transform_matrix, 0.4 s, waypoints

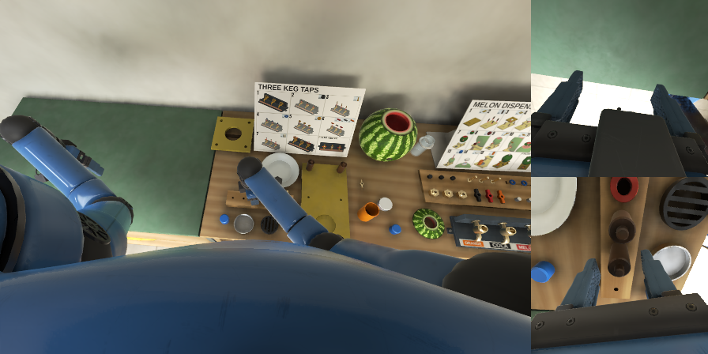R 394 80 90, 0 -1 -100, -96 -27 0, 56. L 375 637 238, 0 0 -100, 0 -100 0, 94. Base. Camera 90 6 954, 40 4 -91, 9 -100 0
right matrix: 0.266 -0.964 -0.001 0.394 -0.964 -0.266 -0.005 0.080 0.005 0.003 -1.000 0.090; gripper: 0.056
left matrix: 1.000 0.000 0.000 0.375 0.000 -1.000 0.000 0.637 0.000 0.000 -1.000 0.238; gripper: 0.094
base: 0.000 0.000 0.000

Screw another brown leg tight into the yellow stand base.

right matrix: 0.266 -0.964 0.002 0.394 -0.964 -0.266 -0.003 0.080 0.003 -0.001 -1.000 0.061
